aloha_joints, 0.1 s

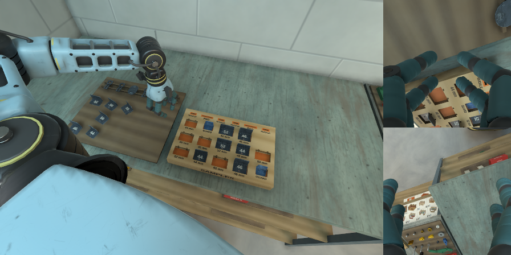R joints 104 91 -75 123 106 -114 -54, 332 -370 323, 0 0 -100, 0 100 0, 112, tips 19 -66 131, 19 66 131, -19 66 131, -19 -66 131. L joints 84 85 -100 116 -97 74 31, 394 370 97, 3 -2 -100, 100 -1 3, 22, tips 18 19 131, 19 -19 131, -19 -20 131, -19 20 131. Torso joints 714. Base. Head 36 56. Camera 110 42 602, 45 33 -83, 59 -81 0
[1.470, 1.486, -1.737, 2.029, -1.697, 1.297, 0.544, 0.20, 0.018, 0.019, 0.131, 0.019, -0.019, 0.131, -0.019, -0.020, 0.131, -0.019, 0.020, 0.131, 1.807, 1.582, -1.310, 2.151, 1.858, -1.983, -0.942, 1.00, 0.019, -0.066, 0.131, 0.019, 0.066, 0.131, -0.019, 0.066, 0.131, -0.019, -0.066, 0.131, 0.714, 0.000, 0.000, 0.000, 0.628, 0.976]

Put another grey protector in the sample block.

[1.452, 1.631, -1.720, 1.942, -1.662, 1.273, 0.212, 0.20, 0.018, 0.019, 0.131, 0.019, -0.020, 0.131, -0.019, -0.019, 0.131, -0.019, 0.019, 0.131, 1.807, 1.581, -1.310, 2.151, 1.857, -1.983, -0.941, 1.00, 0.019, -0.066, 0.131, 0.019, 0.066, 0.131, -0.019, 0.066, 0.131, -0.019, -0.066, 0.131, 0.714, 0.000, 0.000, 0.000, 0.628, 0.976]
